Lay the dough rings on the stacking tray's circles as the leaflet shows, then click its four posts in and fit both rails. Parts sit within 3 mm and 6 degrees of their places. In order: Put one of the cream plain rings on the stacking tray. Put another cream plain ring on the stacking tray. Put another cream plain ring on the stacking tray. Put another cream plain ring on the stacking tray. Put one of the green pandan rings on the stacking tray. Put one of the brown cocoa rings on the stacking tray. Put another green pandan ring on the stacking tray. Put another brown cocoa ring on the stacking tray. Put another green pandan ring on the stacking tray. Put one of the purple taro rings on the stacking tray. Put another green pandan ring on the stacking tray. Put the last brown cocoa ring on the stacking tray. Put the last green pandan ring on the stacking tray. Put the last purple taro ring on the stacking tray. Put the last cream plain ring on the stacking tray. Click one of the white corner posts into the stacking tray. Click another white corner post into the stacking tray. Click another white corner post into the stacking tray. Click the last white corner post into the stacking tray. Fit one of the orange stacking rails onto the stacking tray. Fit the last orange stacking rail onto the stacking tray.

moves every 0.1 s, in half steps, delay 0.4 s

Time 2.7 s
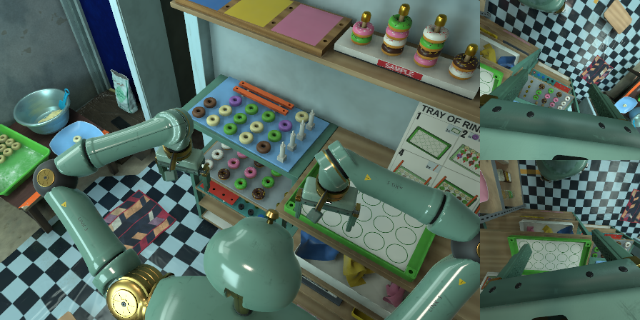C551 R540708369500600498406501533110e599664332 L454714406500600500405500530110e387674381

hold
L488506501
L473516505
R498498499 L451528510
R499498497 L430540515
L416550517
L411556519500502500500
L411558519
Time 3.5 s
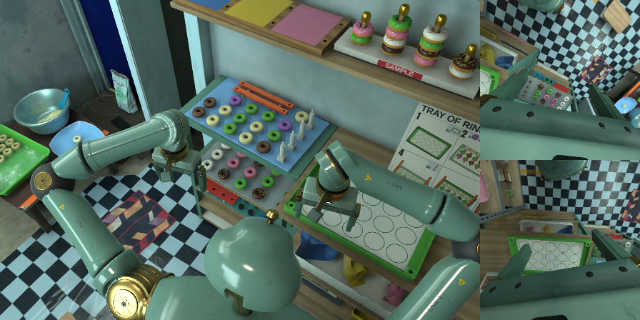C551 R540708369500600498406501533110e599664332 L448717407500600500405500530110e382678379

L414558521
L427548518
L444534511
L466520506
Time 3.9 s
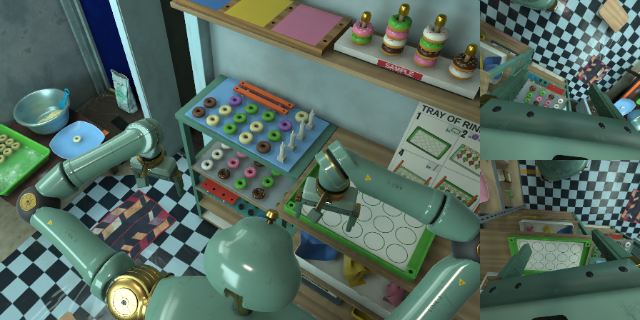C551 R540708369500600498406501533110e599664332 L429729412501600500405501531110e371692371

hold
hold
hold
hold
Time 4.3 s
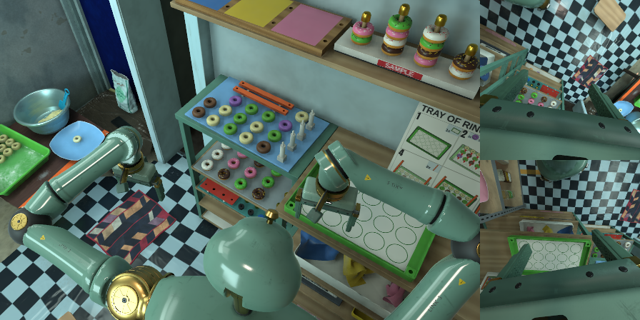C551 R540708369500600498406501533110e599664332 L417737414501600500405501531110e366700365

hold
hold
L501496498
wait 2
L498500499
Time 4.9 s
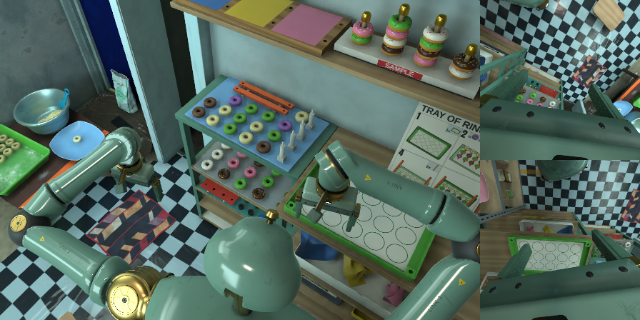C551 R540708369500600498406501533110e599664332 L417737415500600500405500531110e366700365

R498500499
R496500500499500502500
R490502497497502505500
R482506496496504509500e501504503
R475508497496504513500e500504504
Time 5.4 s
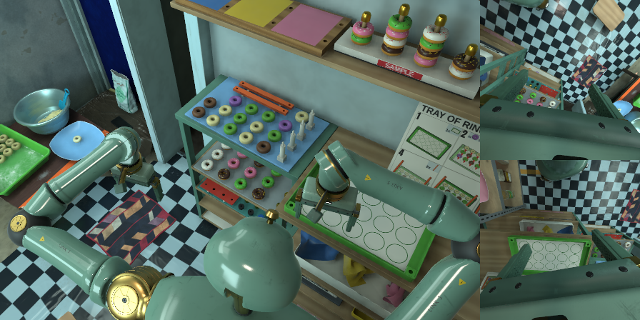C551 R540708369500600498406501533110e599664332 L417737415500600500405500531110e366700365

R466508497493506519500e501508507
R459508493489508523500e500510509
R452508493487512527500e501516512
R444506493485514531500e503518512
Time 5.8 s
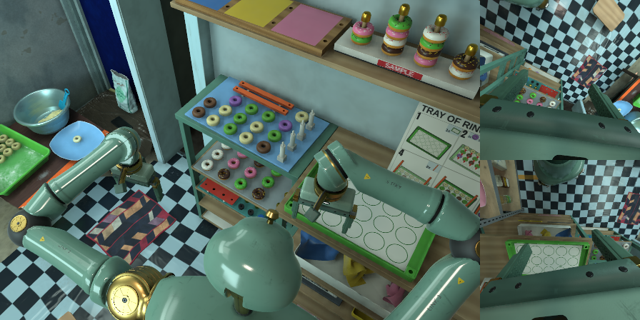C551 R537709369495600496406497535110e599665333 L417737415500600500405500531110e366700365

R435502491481518535500e501520516
R429494490475522537500e500522518
R426488493471526542500e500524518
R421480497465532545500e500526518
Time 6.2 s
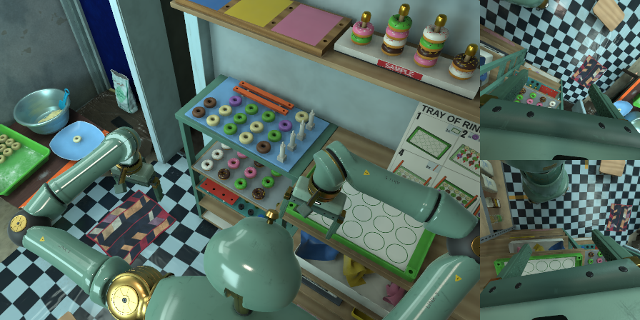C551 R525711368474596488412482544110e599668335 L417737415500600500405500531110e366700365

R420468501459538547500e503530517
R418456509452542548500e502532519
R422446523444546551500e502536519
R429440537435552551500e504540520
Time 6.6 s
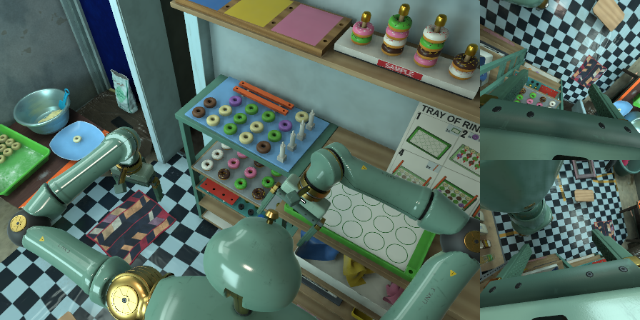C551 R508708366444580477430470565110e599672339 L416737415500600500405500531110e366700365

R441438554427556549500e502540519
R455440574421556548500e500540518
R470448594410558548500e500544518
R484464610402560546500e501546516
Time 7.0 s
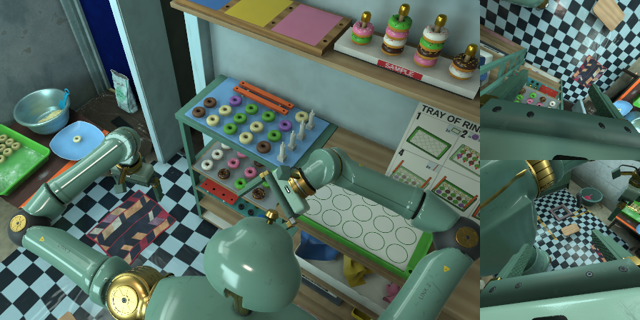C551 R491696371413544476467485593110e599679344 L416737414500600500405500531110e366700365

R503488623396562545500e502548514
R519518631391562543500
R532550631387560541500
R538572618381558540500
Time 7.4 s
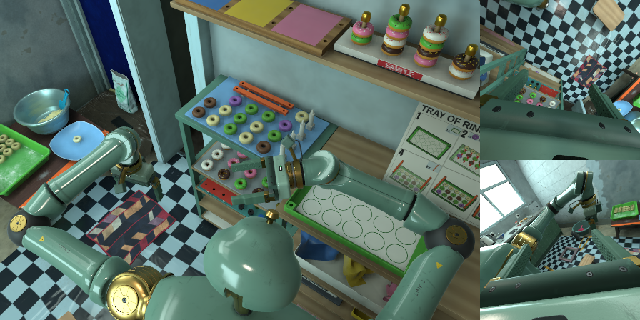C551 R483685392400503503504544590110e598687348 L416737415500600500405500531110e366700365

R531562584379548544500
R512524544389536551500
R499494515397528557500
R493490501402524555500e489510510
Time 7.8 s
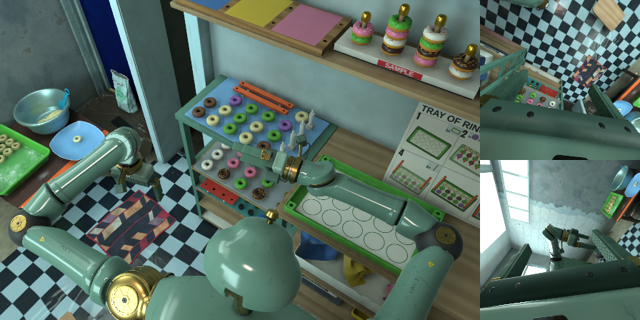C551 R490694421412497548507598520110e597697351 L417737415500600500405500531110e366700365

R491498496406524552500e483500512
R487518498408528542500e477500516
R487552505414532521500e465502523
R490580506428532498500e456502527
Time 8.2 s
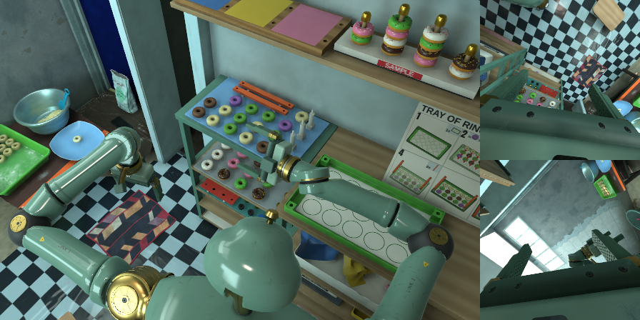C551 R491698428424511564466578447110e595700353 L416737415500600500405500531110e366700365

R498594499434532486500e457502526
R514596485434534484500e464504520
R527592471434534486500e473504514
R534584461436534485500e477506511 L501498498
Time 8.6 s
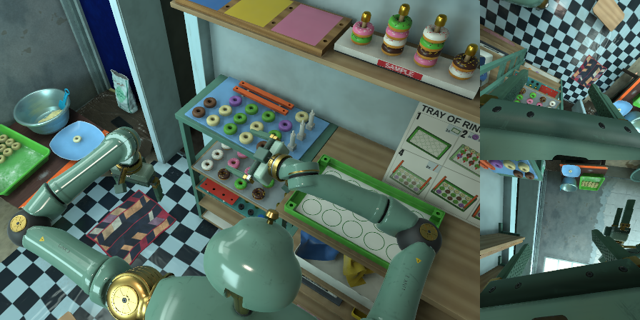C551 R489709428435539565440526425110e588701357 L416737415500600500405500531110e366700365

R536576453442532483500e480506508
R538566449448528479500e480506508
R534552448453524477500e480504508
R533542449459522478500e483504507
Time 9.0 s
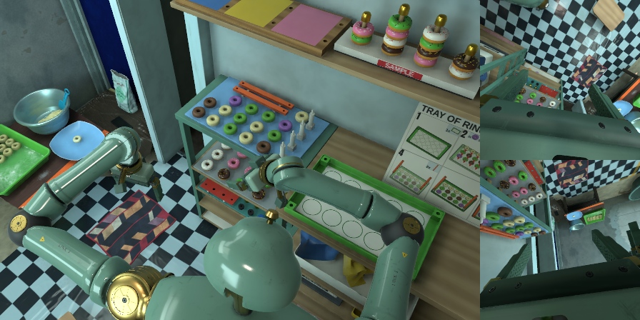C551 R493728423453571553425501433110e583702360 L417737415500600500405500531110e366700365

R532534453464518478500e484504506
R530526457469514481500e483504507
R526518464474512481500e487504505
R524514469477510482500e487504505
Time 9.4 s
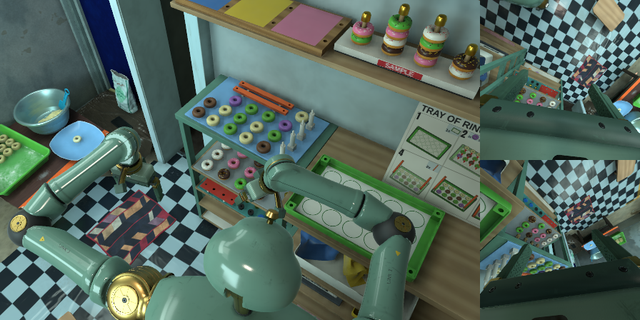C551 R502742410476593527412491454110e578704362 L417737415500600500405500531110e366700365

R519508474483506485500e489502504
R518506477486504487500e492502503
R515504483488504488500e492502503
R511504487491504491500e492502503
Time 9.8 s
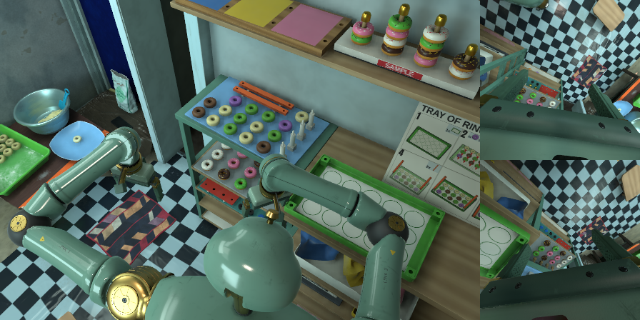C551 R508746401491599509407494465110e575706363 L417737415500600500405500531110e366700365

R507502490495502493500e495502502
R505500494
R502500496499500497500
hold
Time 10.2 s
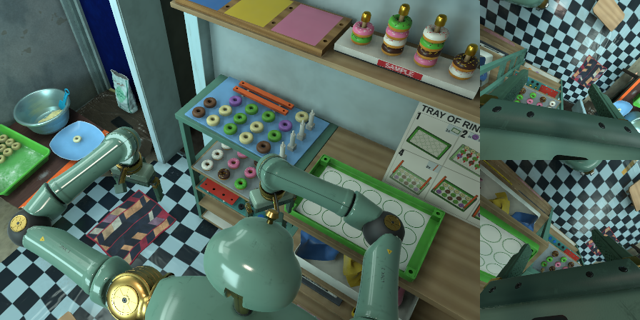C551 R511748397499600500405499468110e573706364 L417737415500600500405500531110e366700365

hold
hold
hold
B502502499
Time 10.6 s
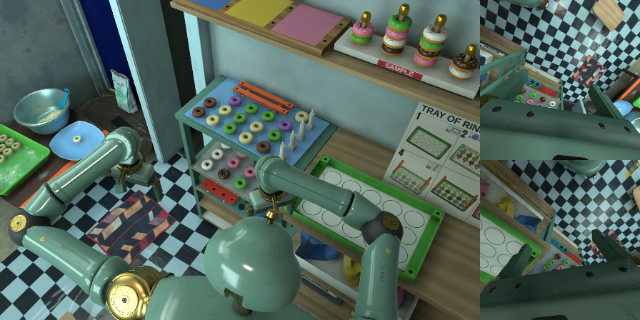C551 R511748397502600499405501468110e573706364 L417737415500600500405500531110e366700365

R501498498 B503505498
B505508498
B507511497
B509513496
B510516496
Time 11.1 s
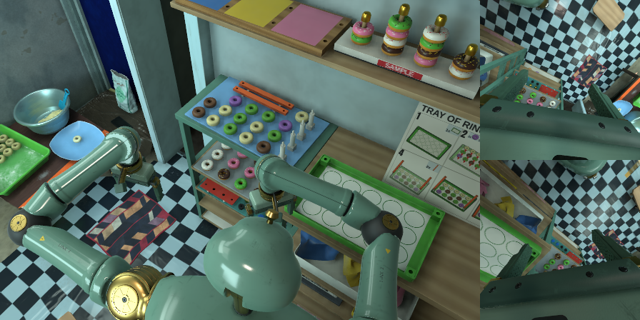C551 R511748397501600499405501468110e573706365 L416737416500600500405500531110e365700366

B512519495
B513521494
B515522494
B516525493
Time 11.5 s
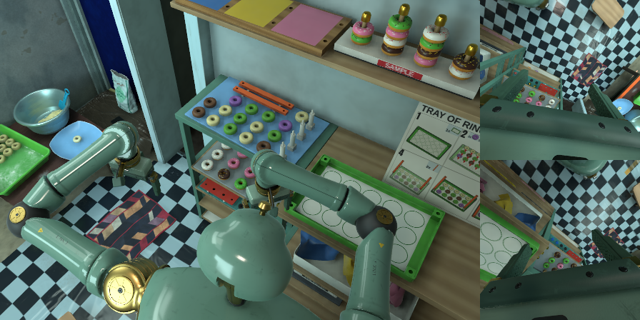C551 R508748402501600499405501469110e569706369 L414737422500600500405500532110e362700373

B518528492
B519530492
B520531492
B521532491
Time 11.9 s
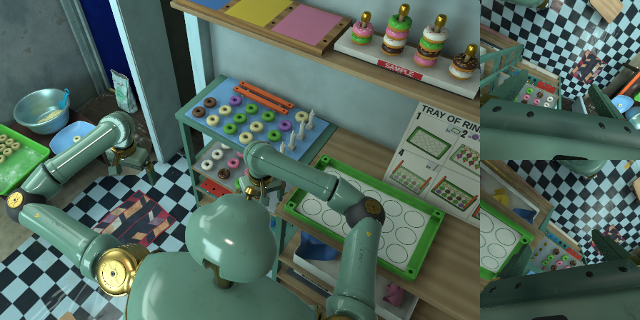C551 R503748411501600499404501471110e564706377 L409737432500600500406500534110e356700384

B523534490
B524536489
B524537490
B525538489
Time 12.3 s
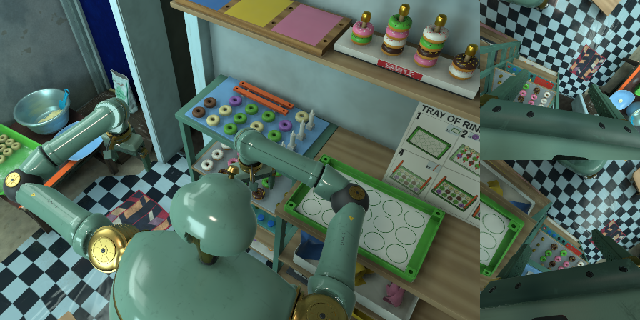C551 R497748421501600499404501473110e558706384 L403737445500600500407500536110e351700396

B526539489
B526540489
B526541489
B527541488
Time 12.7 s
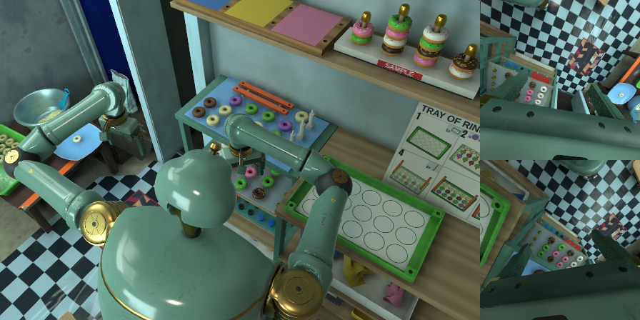C551 R489748438501600499403501477110e548706400 L396737464500600500408500540110e341700420

B527541488
B527540489
B527540489
B526541488
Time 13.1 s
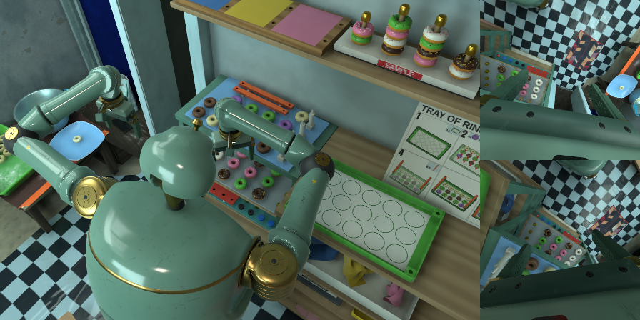C551 R481748454501600499402501480110e539706414 L389737484500600500410500543110e333700441

B526540489
B526539489
B525538489
B524537489
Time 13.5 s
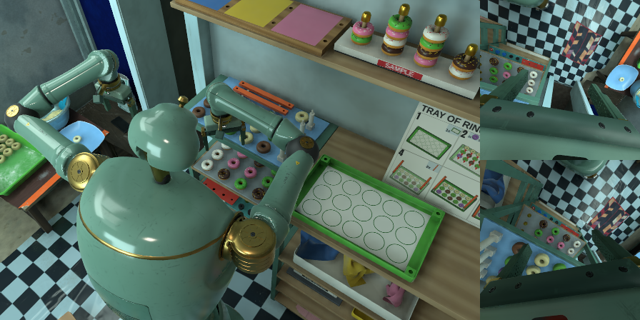C551 R475748471501600499401501484110e530706429 L384737504500600500411500546110e326700463

B523536490
B522534491
B522533491
B521531491
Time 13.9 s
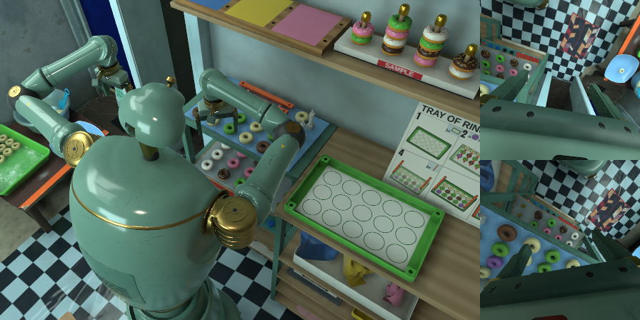C551 R469748487501600499401501487110e523706443 L379737523500600500413500549110e319700484

B519530491
B518528492
B517526493
B515523494
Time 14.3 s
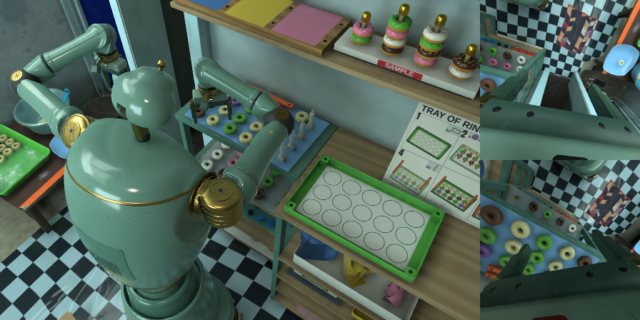C551 R464748501501600499401501490110e517706456 L375737540500600500414500551110e315700503

B513520494
B512518495
B511516496
B509514496
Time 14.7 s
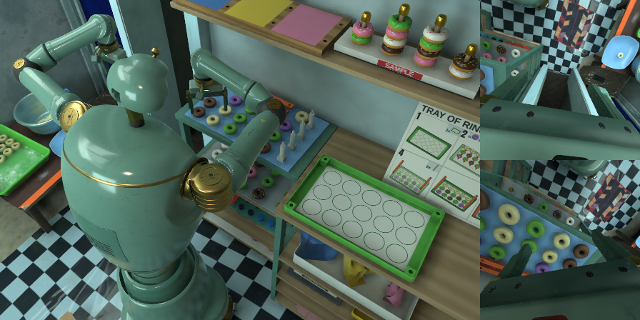C551 R460748512501600499400501492110e512706466 L372737553500600500415501553110e311700517

B507511497
B505508498
B503506498
hold
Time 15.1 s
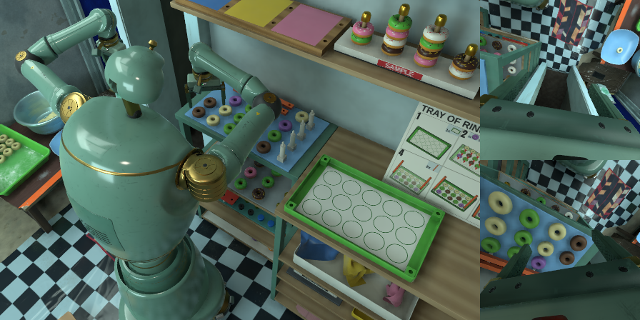C551 R458748519501600499400501493110e510706471 L371737560500600500416501554110e309700524

hold
hold
hold
hold
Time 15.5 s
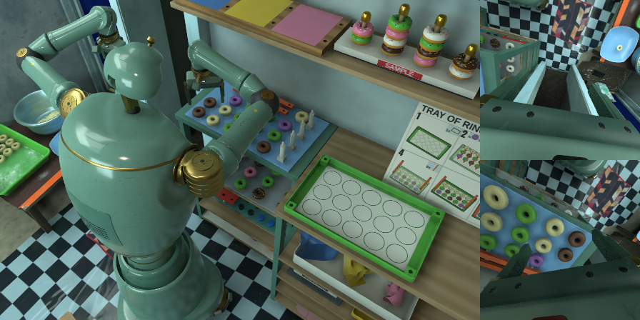C551 R457748522501600499400501494110e508706474 L370737564500600500416500555110e308700529

R507506503500502500460
R515518505500504500460
R516546508500504500472
R515568510
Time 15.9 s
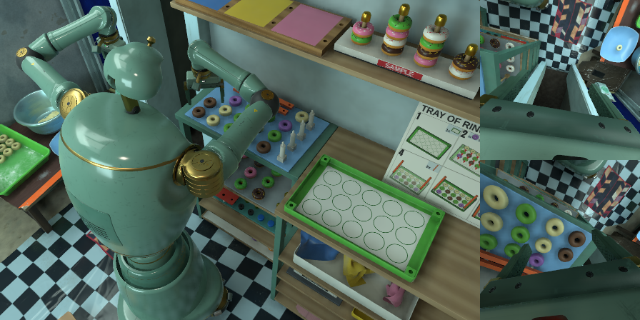C551 R457748521501600499400501494110e508706474 L370737564500600500416500555110e308700529

R511562505500502500500
R504542500e501542494
R503520499e500526496
hold
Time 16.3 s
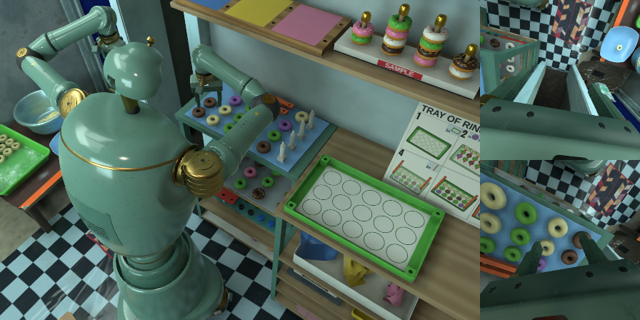C551 R461757523501600498400501496068e509713473 L370737564500600500416500555110e308700529

hold
hold
R499514497
R499530497
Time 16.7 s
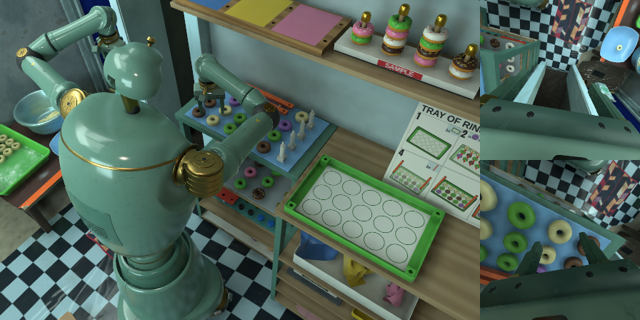C551 R461763524501600498400501497068e509719473 L370737564500600500416500555110e308700529

R499544497
R499548497
R499538497
R499524497502500501500
R499512497
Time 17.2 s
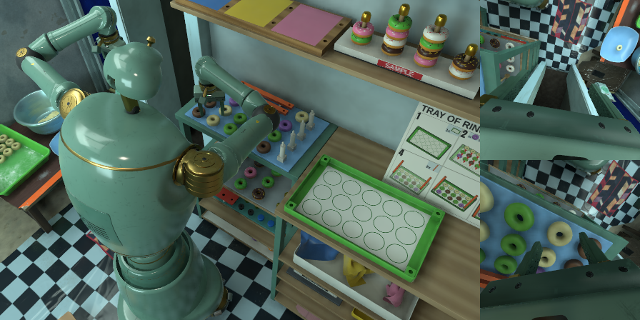C551 R461766523501600498400501497068e509721472 L370737564500600500416500555110e308700529

hold
hold
R500498500500500500480
hold
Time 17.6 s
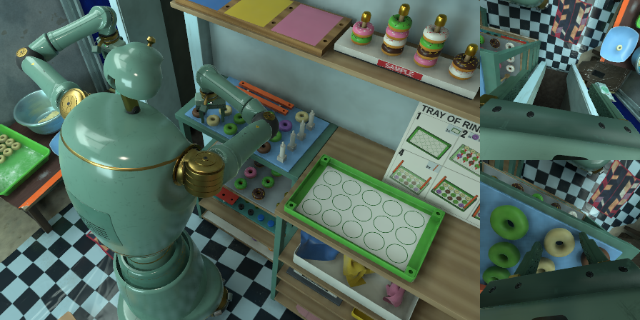C551 R461775523501600499400501497068e509728471 L370737564500600500416500555110e308700529

hold
hold
R500496500
R501484498
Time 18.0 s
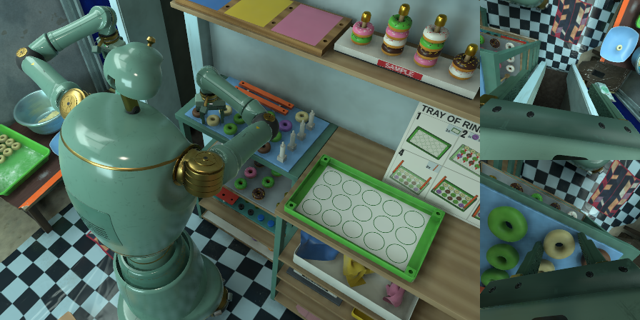C551 R461775523501600499400501497051e509728471 L370737564500600500416500555110e308700529

R501466498
R508444493
R516432490e519454498
R520444487e519464493
R520464487e517476493
